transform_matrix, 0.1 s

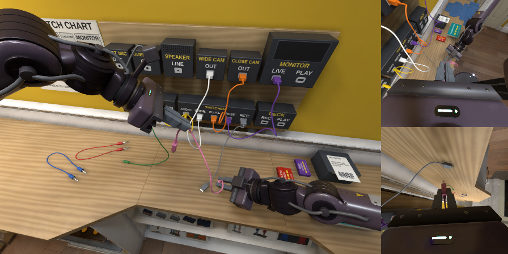R 408 -121 120, 52 60 -60, -85 47 -26, 11. L 416 0 394, 4 -74 -67, -100 -5 0, 2. Base. Head -2 44. Camera 137 -4 657, 72 -3 -70, -4 -100 0
right matrix: -0.128 -0.846 0.518 0.408 -0.644 0.468 0.605 -0.121 -0.754 -0.256 -0.605 0.120; gripper: 0.011
left matrix: 0.035 -0.999 0.037 0.416 -0.670 -0.051 -0.741 0.000 0.742 0.001 -0.671 0.394; gripper: 0.002
base: 0.000 0.000 0.000
head: -0.042 0.768

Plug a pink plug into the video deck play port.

right matrix: -0.032 -0.819 0.573 0.409 -0.678 0.439 0.590 -0.144 -0.735 -0.369 -0.569 0.127; gripper: 0.000
left matrix: 0.033 -0.999 0.035 0.415 -0.671 -0.048 -0.740 -0.009 0.741 0.001 -0.672 0.383; gripper: 0.000
